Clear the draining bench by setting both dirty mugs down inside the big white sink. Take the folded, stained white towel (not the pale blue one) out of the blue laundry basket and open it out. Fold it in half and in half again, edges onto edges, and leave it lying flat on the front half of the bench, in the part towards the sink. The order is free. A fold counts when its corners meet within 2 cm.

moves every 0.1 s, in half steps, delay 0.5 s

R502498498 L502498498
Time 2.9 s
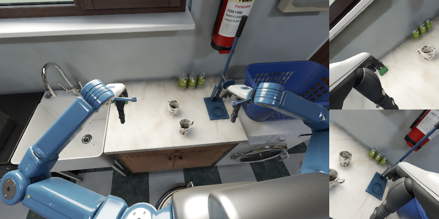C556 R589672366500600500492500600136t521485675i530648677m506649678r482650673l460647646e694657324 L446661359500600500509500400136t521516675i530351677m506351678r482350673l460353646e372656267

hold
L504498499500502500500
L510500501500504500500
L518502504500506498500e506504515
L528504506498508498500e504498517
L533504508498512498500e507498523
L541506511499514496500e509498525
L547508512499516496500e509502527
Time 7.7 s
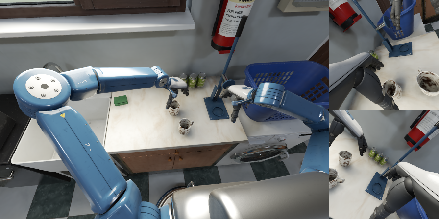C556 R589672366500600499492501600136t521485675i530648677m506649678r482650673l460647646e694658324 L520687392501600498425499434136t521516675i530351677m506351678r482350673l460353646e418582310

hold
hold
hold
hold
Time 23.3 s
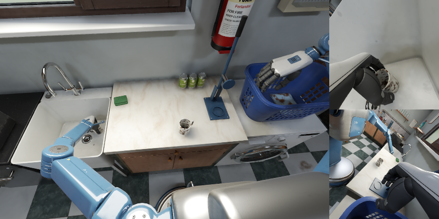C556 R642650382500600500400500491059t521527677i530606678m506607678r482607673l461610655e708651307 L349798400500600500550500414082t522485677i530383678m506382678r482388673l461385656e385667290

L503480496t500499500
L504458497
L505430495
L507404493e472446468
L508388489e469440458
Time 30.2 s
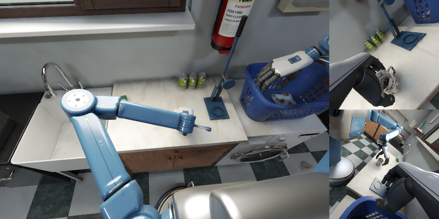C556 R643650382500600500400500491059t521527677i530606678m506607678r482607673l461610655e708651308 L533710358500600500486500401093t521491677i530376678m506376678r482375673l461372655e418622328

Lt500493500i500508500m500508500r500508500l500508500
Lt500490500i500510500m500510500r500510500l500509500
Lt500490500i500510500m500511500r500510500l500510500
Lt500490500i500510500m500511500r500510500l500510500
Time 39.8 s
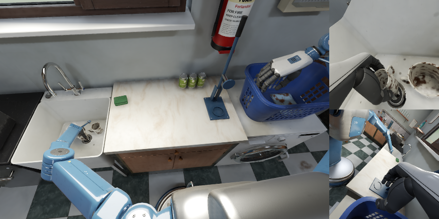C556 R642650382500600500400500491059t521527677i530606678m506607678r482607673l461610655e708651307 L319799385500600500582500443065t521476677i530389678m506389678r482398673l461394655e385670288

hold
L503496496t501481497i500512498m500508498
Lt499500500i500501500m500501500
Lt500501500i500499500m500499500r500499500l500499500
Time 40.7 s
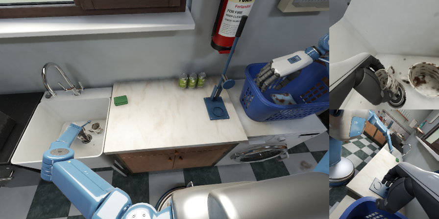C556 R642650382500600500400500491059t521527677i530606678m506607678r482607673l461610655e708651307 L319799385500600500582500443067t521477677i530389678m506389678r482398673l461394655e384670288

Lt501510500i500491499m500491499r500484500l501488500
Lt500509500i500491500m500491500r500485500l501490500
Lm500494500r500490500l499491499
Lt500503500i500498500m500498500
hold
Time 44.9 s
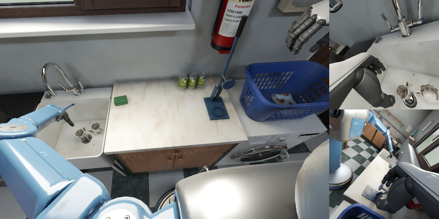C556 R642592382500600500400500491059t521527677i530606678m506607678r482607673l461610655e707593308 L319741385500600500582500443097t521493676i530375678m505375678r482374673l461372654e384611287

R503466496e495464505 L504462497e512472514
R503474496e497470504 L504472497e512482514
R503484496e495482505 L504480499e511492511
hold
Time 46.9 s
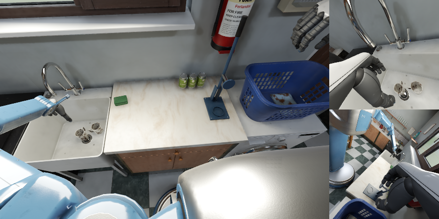C556 R649591385500600500401500486059t521527677i530606678m506607678r482607673l461610655e710582303 L332714381506600504577498436097t521493676i530375678m505375678r482374673l461372654e374582271

R544600518500490498500 L574450488510526473500t500495500i500505500m500505500r500504500l500504500
R542598520502490498500 L570456493510526473500t500495500i500505500m500505500r500505500l500503500
R536594517502492498500 L559462498510524473500t500497500i500502500m500501500l500502500e500510484
R530592514502494498500e484524516 L553466499509524475500t501486499i500507500m500504499e501518490
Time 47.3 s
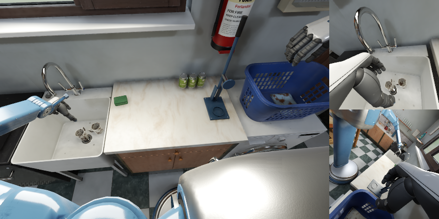C556 R659612390500600500402500478059t521527677i530606678m506607678r482607673l461610655e711586300 L349702375517598508568494427097t521493676i530375678m505375678r482374673l461372654e369575255

R523596511502494498500 L548468500509524475500t500499500i500502500m500502500e502522498
R521600509 L548470504512524473500t500492500i500506500m500504500e503522508
R515610506501496496500 L548472506512524473500t499505500i500498500m500500501e504526519
R509612507 L547474510512526473500t500504500i500498500m500499500
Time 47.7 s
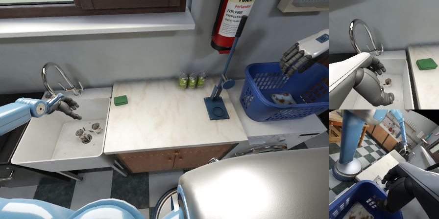C556 R669633394500600499404499472059t521527677i530606678m506607678r482607673l461610655e709593301 L366691372534594509554489416083t521486676i530381678m505381678r482380673l461380655e367572245

R503612506 L547474510512526473500
R499612504 L545476510512526471500
R500610502502500500500 L545474510512526473500
R500610502 L545474510512524473500
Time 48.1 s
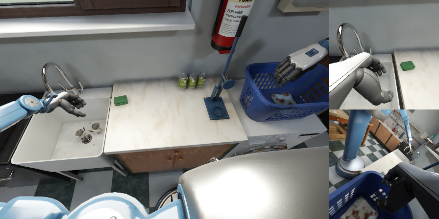C556 R675655397499600500406499467059t521527677i530606678m506607678r482607673l461610655e706598303 L378684372552585507534487407071t522478676i530387678m506386678r482384673l461381655e367575243

R500606502e462536525 L545476510511524475500e515550540
R498598502 L541478509511522477500e517556539
R498574502 L533484506509518481500e518552535
R498550500 L524488503504512486500e514536528
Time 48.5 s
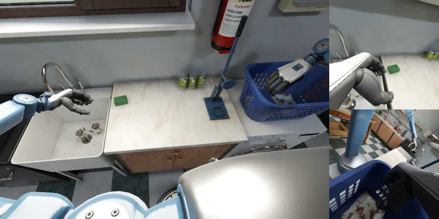C556 R676679399500600499406500466059t521527677i530606678m506607678r482607673l461610655e701607306 L388678374567574503515490402075t521481676i530385678m505385678r482384673l461381655e368580247

R500524500 L512492500501506492500
L506494499
hold
hold
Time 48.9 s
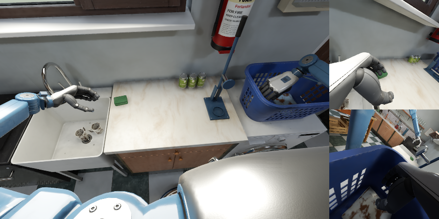C556 R677700400500600499406500466059t521527677i530606678m506607678r482607673l461610655e694614309 L398673376578563496497497400076t522482676i530385678m505385678r482384673l461381655e370588253

hold
hold
hold
L500500498
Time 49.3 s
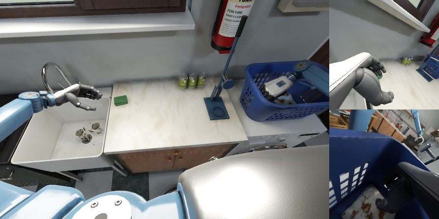C556 R676708400500600500406500466059t521527677i530606678m506607678r482607673l461610655e691617311 L401672377581558492491500400076t522482676i530385678m505385678r482384673l461381655e372592255

R501498496
hold
hold
hold
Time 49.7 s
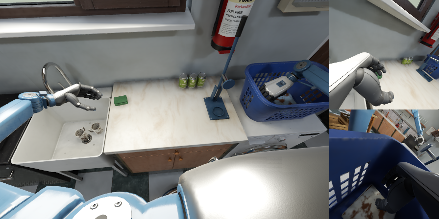C556 R676708400500600500406500466059t521527677i530606678m506607678r482607673l461610655e692617311 L401672377581557492491500400076t522482676i530385678m505385678r482384673l461381655e372592255

R502510498 L502498498
R503526496
R503550496
R503568496
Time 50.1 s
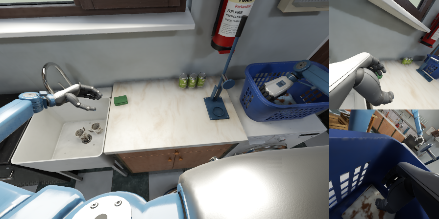C556 R676708400500600500406500466059t521527677i530606678m506607678r482607673l461610655e692617310 L401672377582557492491500400076t522482676i530385678m505385678r482384673l461381655e372592256

R501572496
R501564496
R500548498
R501532496
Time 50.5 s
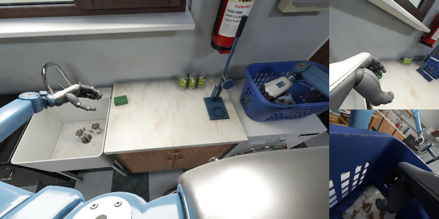C556 R676710400500600500406500466059t521527677i530606678m506607678r482607673l461610655e690618311 L401672377581558492491500400076t522482676i530385678m505385678r482384673l461381655e372592256

R501516496
hold
hold
hold
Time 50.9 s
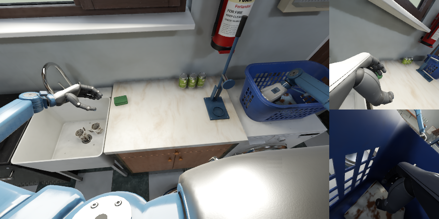C556 R677724400500600500406500466059t521527677i530606678m506607678r482607673l461610655e683623315 L401672377581558492491500400076t522482676i530385678m505385678r482384673l461381655e372592256

hold
hold
R500502498
R500506498
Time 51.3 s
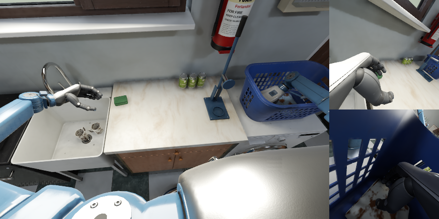C556 R677729400500600500406500466059t521527677i530606678m506607678r482607673l461610655e680625317 L401672377581557492491500400076t522482676i530385678m505385678r482384673l461381655e372592256

R499510496
R499512496
R501512496
R501510496
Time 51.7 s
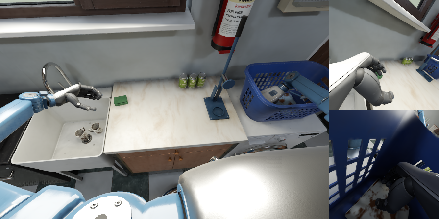C556 R677729400500600500406501466059t521527677i530606678m506607678r482607673l461610655e680625317 L401672377581557492491500400076t522482676i530385678m505385678r482384673l461381655e372592256

R501508496
R499508496
R501510496
R501496496
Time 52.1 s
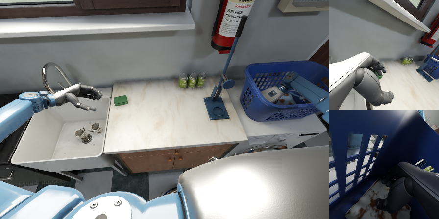C556 R677731400500600500406500466059t521527677i530606678m506607678r482607673l461610655e678625318 L401672377581557492491500400076t522482676i530385678m505385678r482384673l461381655e372592256

hold
hold
hold
hold
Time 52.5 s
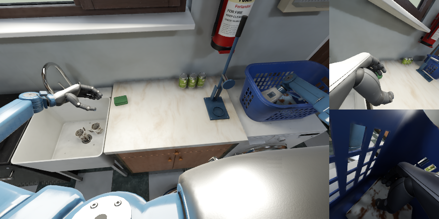C556 R677733400500600500406500466058t521527677i530606678m506606678r482607673l461610655e676626320 L401672377581557492491500400076t522482676i530385678m505385678r482384673l461381655e372592256

hold
hold
R500500498
R500502498
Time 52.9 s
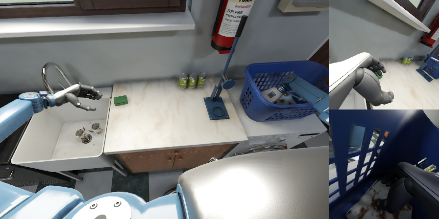C556 R677733400500600500406500466058t521526677i530606678m506606678r482607673l461610655e676626320 L401672377582557492491500400076t522482676i530385678m505385678r482384673l461381655e372592256

hold
hold
R501502496
Rt500503500i500497500m500498500r500497500l500497500
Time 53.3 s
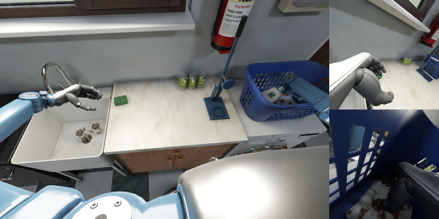C556 R677733400500600500406500466059t521526677i530606678m506606678r482607673l461610655e676626319 L401672377581557492491500400076t522482676i530385678m505385678r482384673l461381655e372592256

Rt500505500i500495500m500496500r500495500l500494500
Rt500505500r500495500
R503502496500500500500t500505500i500495500m500496500r500495500l500495500
Rt500504500i500495500m500496501r500495500l500495500
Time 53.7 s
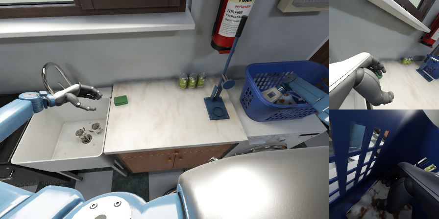C556 R677733400500600500406500466059t521526677i530606678m506606678r482607673l461610655e675626320 L401672377581557492491500400076t522482676i530385678m505385678r482384673l461381655e372592256

Rt500504500i500495500m500496501r500495500l500495500
R501502496t500505500i500495500m500495500r500495500l500495500
R501502496500500500500t500505500i500494500m500495500r500495500l500495500
R503502496t500506500i500494500m500495500r500495500l500495500
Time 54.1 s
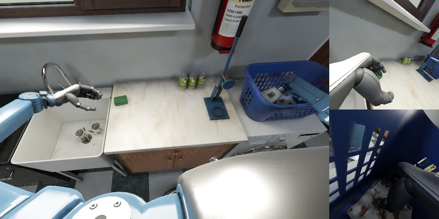C556 R677733400500600500406500466051t521530677i530602678m506603677r482602673l461604655e675626320 L401672377581557492491500400076t522482676i530385678m505385678r482384673l461381655e372592256

Rt500506500i500494500m500495500r500495500l500495500
Rt500507500i500493500m500495500r500495500l500495500
Rt500507500i500493500m500495500r500495500l500495500
Rt500508499i500492499m500494499r500495500l500495500
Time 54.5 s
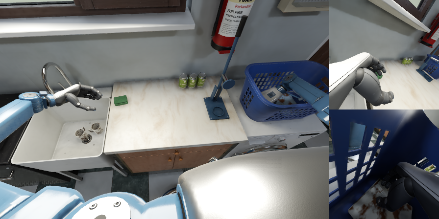C556 R677733400500600500406500466042t521534677i530597678m506598678r482595673l461598655e675626321 L401672377582557492491500400076t522482676i530385678m505385678r482384673l461381655e372592256

R503502494t500508499i500492499m500494500r500495500l500495500
Rt500508499i500492499m500495500r500495500l500495500
Ri500498499m500495500r500495500l500495500
Rt500506500m500495500r500495500l500495500
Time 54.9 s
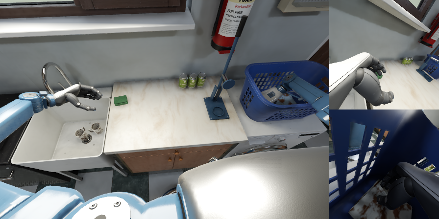C556 R677733400499600500406499466033t521538677i530591679m506593678r482589673l461592655e674626321 L401672377581557492491500400076t522482676i530385678m505385678r482384673l461381655e372592256

Rt500506500m500495500r500495500l500495500
R501500496t500506500m500494500r500495500l500495500
Rt500507499i500501500m500494499r500495500l500495500
R501502494t501507499m500494499r500494500l500495500
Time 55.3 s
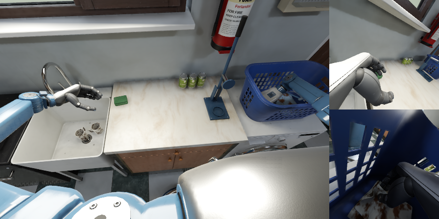C556 R677733400499600500406499466019t521545677i530585679m506587678r482582673l461585655e674626321 L401672377582557492491500400076t522482676i530385678m505385678r482384673l461381655e372592256

R503502494t501507499m500494499l500496500
Rm500499500
Rt500505500i500502501
Rt500505500
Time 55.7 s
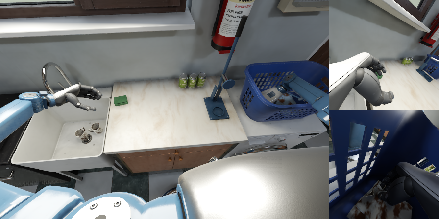C556 R677733400499600500406500465010t521551677i530584678m506581679r482575673l461578655e674626321 L401672377581557492491500400076t522482676i530385678m505385678r482384673l461381655e372592256

R501502496t500506500
Rt501506498i500497499m500497499r500505500l500506500
Rt502520492i500489497m500492497l500505500
Rt504533485i499482494m501488495
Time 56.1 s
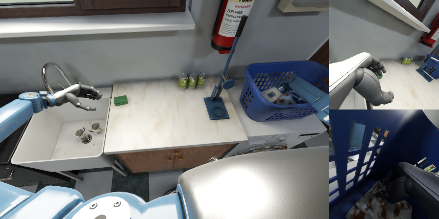C556 R677733400499600500406500465003t521557677i530584677m506578678r482570673l461573655e675626321 L401672377582557492491500400076t522482676i530385678m505385678r482384673l461381655e372592256

R501500494t505539481i499480492m501487494
Ri499481493
hold
hold
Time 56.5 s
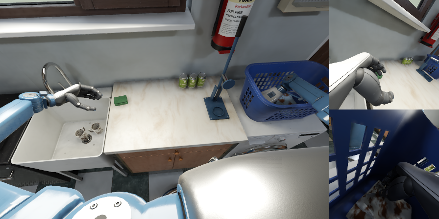C556 R677733400500600500406500466001t521559677i530585678m505579678r482573673l461576655e674626321 L401672377581557492491500400076t522482676i530385678m505385678r482384673l461381655e372592256

R503490496
R504478499
R506460501
R506446501
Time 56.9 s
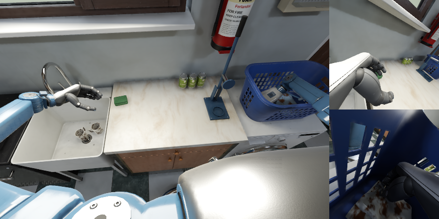C556 R677733400500600500406500465000t521560677i530583677m505579678r482575673l461578655e675626321 L401672377582557492491500400076t522482676i530385678m505385678r482384673l461381655e372592256

R510434503
R511428508500500500500
R512418514
R512412516
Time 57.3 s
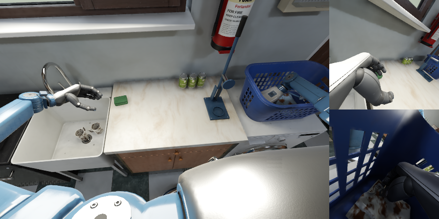C556 R677730400500600500406500465000t521560677i530582677m505579679r482575673l461578655e676625320 L401672377581557492491500400076t522482676i530385678m505385678r482384673l461381655e372592256

R512412516
R510422513e506466515
R509444507e502472516
R505464505
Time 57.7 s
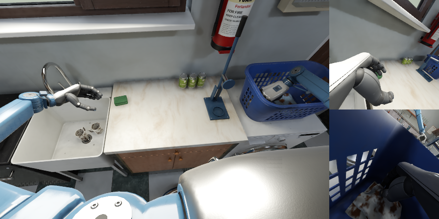C556 R679719402500600500406500465000t521560677i530582677m505579679r482575673l461578655e683622316 L401672377581557492491500400076t522482676i530385678m505385678r482384673l461381655e372592256

R504484501
hold
hold
hold
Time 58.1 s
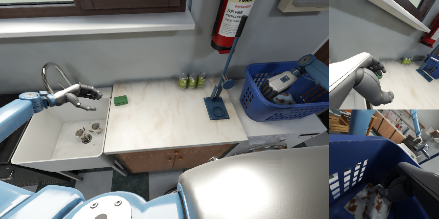C556 R681701405500600500406500465000t521560677i530582677m505579679r482575673l461578655e688615316 L401672377582557492491500400076t522482676i530385678m505385678r482384673l461381655e372592256

hold
hold
hold
R499496496
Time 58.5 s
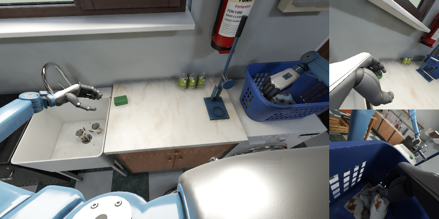C556 R682698406500600500406500466000t521560677i530582677m505579679r482575673l461578655e689613317 L401672377581558492491500400076t522482676i530385678m505385678r482384673l461381655e372592256

hold
hold
hold
hold
R501498496
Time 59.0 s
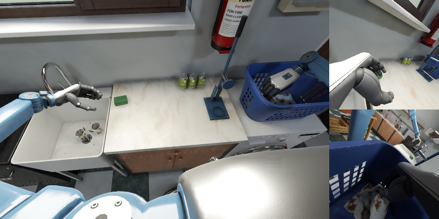C556 R682698406500600500406500465000t521560677i530582677m505579679r482575673l461578655e689613317 L401672377581558492491500400076t522482676i530385678m505385678r482384673l461381655e372592256

hold
R501486496500502500500
R500472498500504500500
R502442498500506502500
R502418500499506504500
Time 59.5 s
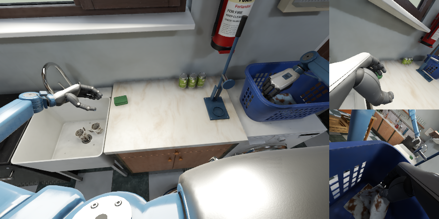C556 R681698406500600500406500465000t521560677i530582677m505579679r482575673l461578655e689613316 L401672377581557492491500400076t522482676i530385678m505385678r482384673l461381655e372592256

R504394501499508504500
R502384502499510506500
R502380500499512506500e520460499
R502382502499512506500e516458504
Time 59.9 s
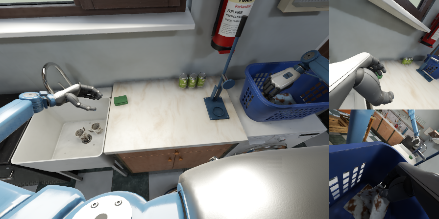C556 R681695406500600500406500467000t521560677i530582677m505579679r482575673l461578655e690612315 L401672377581557492491500400076t522482676i530385678m505385678r482384673l461381655e372592256

R502380500497510506500
R500382500497510506500
R498380500499510506500
R496382497499510506500
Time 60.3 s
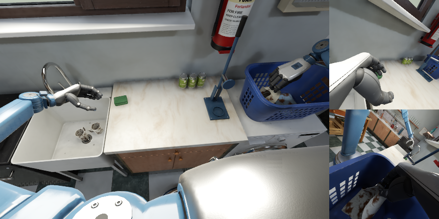C556 R681679407499600500404499471000t521560677i530582677m505580679r482575673l461578655e696606312 L401672377581557492491500400076t522482676i530385678m505385678r482384673l461381655e372592256

R493380493499510506500
R489382491497510506500e505462511
R485382488497508508500
R485384488499508508500
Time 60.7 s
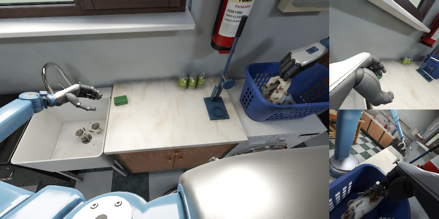C556 R681655407495600499402495478000t521560677i530582677m505580679r482575673l461578655e700598311 L401672377581557492491500400076t522482676i530385678m505385678r482384673l461381655e372592256

R482384486499506508500
R478386483499506508500
R474386481499506508500
R473388478499506508500e496470514
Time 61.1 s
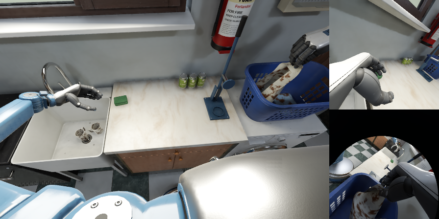C556 R680632407492600500401492486000t520560677i530582677m505580679r482575673l461578655e703591310 L401672377581557492491500400076t522482676i530385678m505385678r482384673l461381655e372592256

R471388478499506508500e496466512
R471386478499506508500e501450508
R467388475499506508500e499456508
R461392471499506508500e497464510
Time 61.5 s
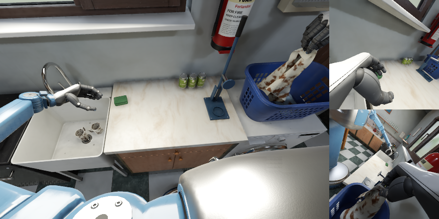C556 R676608405487599499401487491000t520560677i530582677m505580679r482575673l461578655e705585310 L401672377581557492491500400076t522482676i530385678m505385678r482384673l461381655e372592256

R448404465501508508500e499478506
R434414461501508508500e502482500
R421432453499510506500
R412444448499510506500
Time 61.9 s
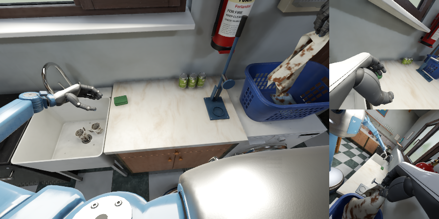C556 R670586402482598499402482495000t520560677i530582677m505580679r482575673l461578655e706578311 L401672377581557492491500400076t522482676i530385678m505385678r482384673l461381655e372592256

R404466445499512506500
R398480444501512506500
R396492446501512506500
R394498450499514506500
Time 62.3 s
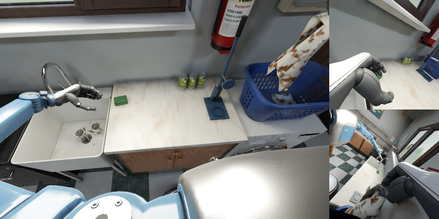C556 R661565396478598500402478500000t520560677i530582677m505580679r482575673l461578655e707572310 L401672377581557492491500400076t522482676i530385678m505385678r482384673l461381655e372592256

R393502456499516506500
R388504461501516504500
R387506469501518504500
R384510475501520506500
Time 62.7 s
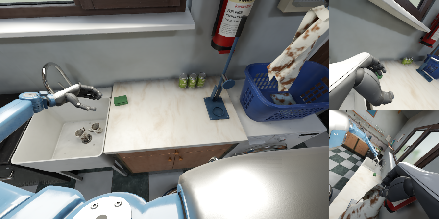C556 R639555385476597502403476508000t520560677i530582677m505580679r482575673l461578655e709571306 L401672377581557492491500400076t522482676i530385678m505385678r482384673l461381655e372592256

R385512481501522506500
R385514485501522506500
R384514491501524506500
R386516495503524504500e461500553
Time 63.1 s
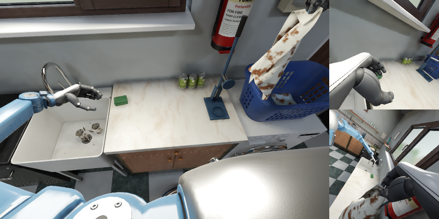C556 R617554377476597505405475518000t520560677i530582677m505580679r482575673l461578655e710573304 L401672377581557492491500400076t522482676i530385678m505385678r482384673l461381655e372592256

R385518503503526504500e452492560
R386518509503528504500 L504496499t500498500i500501500m500502500r500501500l500501500
R387520517503530504500 L514498500m500501500r500503500l500503500
R390522526503530504500 L528498504500498500500t500490500i500505500m500503500
